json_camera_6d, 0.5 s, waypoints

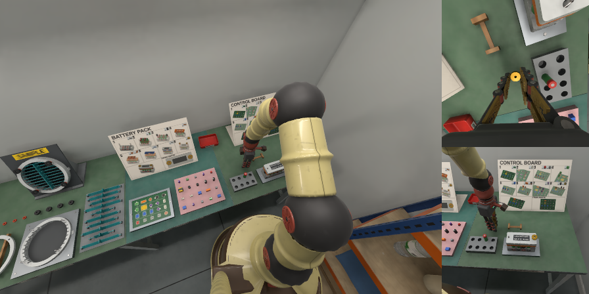R 151 100 1001, 0 56 83, 5 83 -56, 23. Base. Camera 941, 0 -55 -83
{"arm": {"position": [0.151, 0.100, 1.001], "rotation": [0.999, -0.040, 0.026, 0.048, 0.830, -0.556], "gripper": 0.023}, "base": [0.000, 0.000, 0.000]}

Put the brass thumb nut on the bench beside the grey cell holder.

{"arm": {"position": [0.151, 0.109, 1.015], "rotation": [0.999, -0.032, 0.019, 0.038, 0.830, -0.556], "gripper": 0.015}, "base": [0.000, 0.000, 0.000]}
